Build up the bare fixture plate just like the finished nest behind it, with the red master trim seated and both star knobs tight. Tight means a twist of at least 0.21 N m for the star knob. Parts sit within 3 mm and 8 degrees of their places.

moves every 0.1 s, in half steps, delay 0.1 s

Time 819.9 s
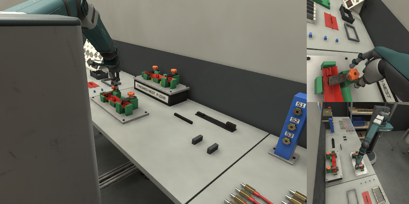C524 R448591506500600499511501599005t498532625i532560625m507544572e439497399

Rt507504500i495494498
Rt507503500i495496498
Rt508502500i494496498
Rt509502499i493497498
Rt511502499i493497498
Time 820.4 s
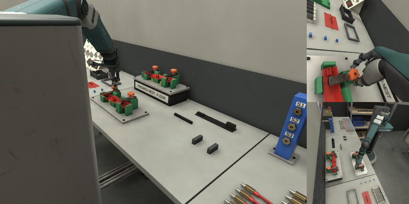C524 R448591506500600499511501599007t503530625i527562625m507544572e439497399

Rt511503499i492496498
Rt511504499i492495498
Rt510505498i493495498
Rt509506498
Rt505497500i498503500
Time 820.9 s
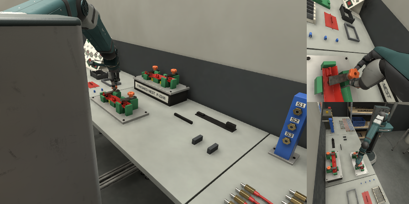C524 R448591506500600499511501599013t514526625i515565625m507544572e440497399

Rt503494500i499506500
hold
Rt495497500i505503500
Rt486501500i512499500
Rt481506500i517494500
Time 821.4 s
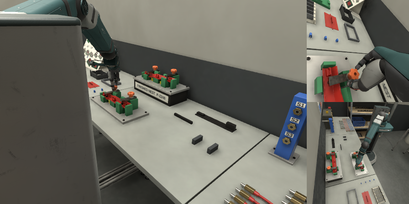C524 R448591506500600499511500599021t511521625i520570625m507544572e439496399

Rt484509499i514492500
R500502500t493510500i506491500
Rt502510500i499491499
Rt507510500i495490498
Rt508506500
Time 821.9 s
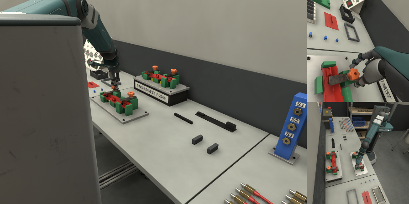C524 R448591506500600499511501599003t499533625i532559625m507544572e439497400

Rt507503500i495495499
Rt508502500i495496499
Rt509502500i493497499
Rt510502499i492497498
Rt511502499i491497498
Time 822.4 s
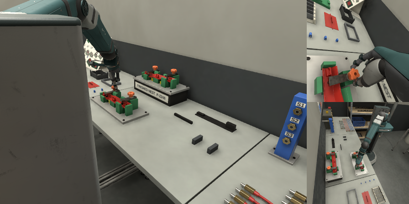C524 R448591506500600500511500599008t504529625i526562626m507544572e439497400

Rt512503499i492496498
Rt511505499i493495498
Rt510506498
Rt506498500i497502500
Rt504496500i498505500
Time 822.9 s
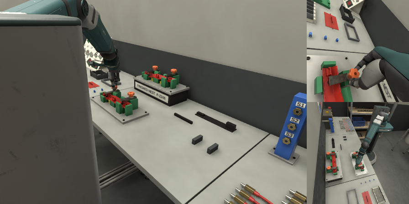C524 R448592506500600499511500599014t515525625i515565625m507544572e440497400

Rt502495500i498506500
Rt497496500i502504500
Rt489499500i510501500
Rt483504500i516496500
Rt482508500i516492500
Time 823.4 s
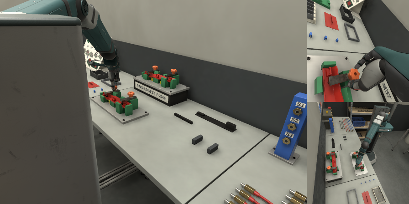C524 R448591506500600499511501599020t507521625i524570625m507544572e439497400

Rt489509500i509491500
Rt499510500i502491499
Rt506510500i496491498
Rt508509500i495492498
Rt507504500i495495499
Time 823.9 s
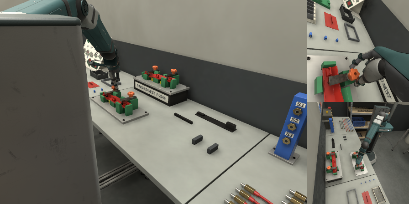C524 R448591506500600499511501599003t499533625i531559625m507544572e439497400

Rt508503500i495496499
Rt508502499i494497498
Rt509502499i493497498
Rt510502499i492497498
Rt512503499i492496498
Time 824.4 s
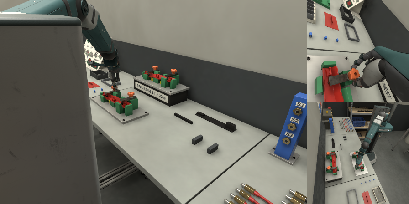C524 R448592506500600500511500599010t505529625i524563625m507544572e439497400

Rt512504499i493496498
Rt511506499i494495499
hold
Rt504497500i497503500
Rt503494500i499506500
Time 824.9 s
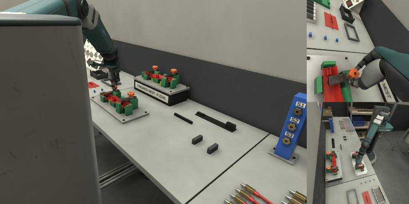C524 R448591506500600500511500599016t516524625i515567625m507544572e440497400

Rt500494500
Rt493497500i506503500
Rt485502500i514498500
Rt482508500i518493500
Rt486510499i512491500
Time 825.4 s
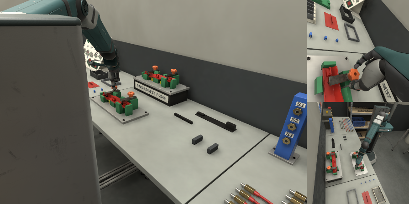C524 R448591506500600499511501599016t500524626i531567626m507544572e439497400

Rt495510499i505491499
Rt503510500i497491499
Rt507509500i495491498
Rt507505501i495494499
Rt507503500i495496498
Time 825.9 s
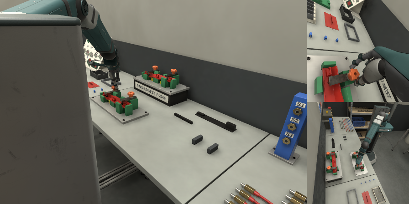C524 R448591506500600499511501599003t499533625i531559625m507544572e439497400

Rt508502500i494496498
Rt510502499i494497498
Rt511502499i493497498
Rt511503498i492497498
Rt512504498i492496498
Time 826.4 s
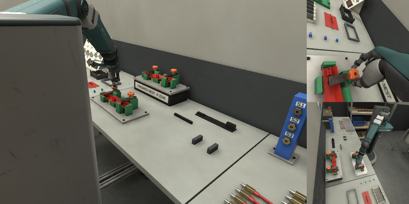C524 R448592506500600499511501599011t507528625i523564625m507544572e439497400

Rt511505498i493495498
Rt509506499
Rt505498500i497502500
Rt503495500i498505500
Rt502494500i499506500
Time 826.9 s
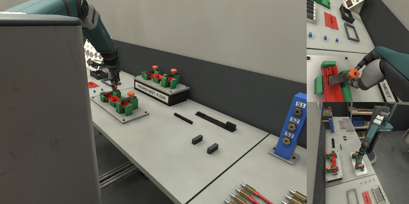C524 R448591506500600500511500599016t516524625i515567625m507544572e439497400

Rt496496500i503504500
Rt488500500i511500500
Rt482506500i517495500
Rt483509500i515492501
Rt491510500i508491500
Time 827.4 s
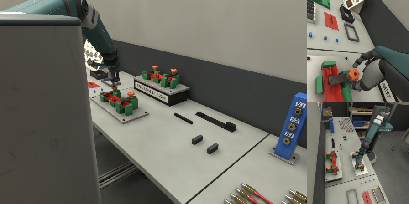C524 R448591506500600499511501599016t499524625i531567625m507544572e439497400

Rt501510500i500491499
Rt507510500i495490498
Rt508506500
Rt507504500i495495499
Rt508502500i495496498
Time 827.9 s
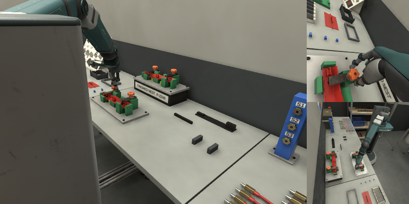C524 R448591506500600500511500599004t500532625i531559625m507544572e439497400

Rt509502500i494497498
Rt510502499i493497498
Rt511502499i492497498
Rt512503499i491496498
Rt512504499i492495498
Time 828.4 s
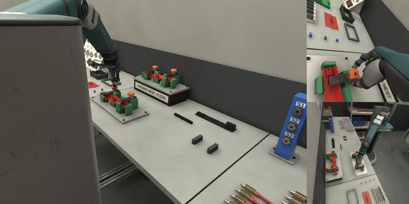C524 R448592506500600500511500599011t507527625i522564625m507544572e439497400

Rt511506499i494495499
Rt508498500i496502500
Rt506496500i498504500
Rt505495500i499506500
R502500499t500496500i501504500
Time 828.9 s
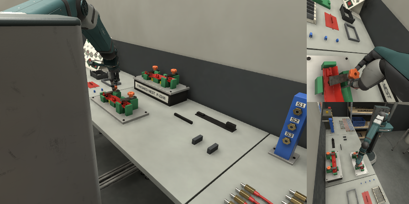C524 R448591506500600500511500599020t517521625i515570625m507544572e439497400

Rt491499500i508501500
Rt484504500i515496500
Rt482508500i517492500
Rt488509500i511492500
Rt497509499i503491499
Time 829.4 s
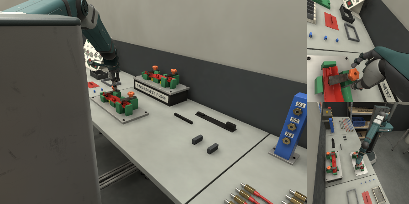C524 R448591505500600499511501599013t497526625i533564626m507544572e439497399

Rt504510500i496491499
Rt507509500i494491498
Rt507505500i495494498
Rt508504500i495495498
Rt509503500i494495498
